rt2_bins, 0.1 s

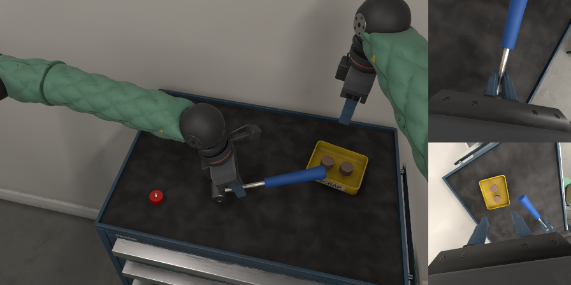R 817 -435 226, 0 0 -100, -100 8 0, 50. L 656 -260 57, 6 -39 -92, -90 -42 12, 10. Camera 177 -386 817, 59 23 -77, 36 -93 0

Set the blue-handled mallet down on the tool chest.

0 128 128 128 128 128 128 138 126 128 124 137 126 119 255
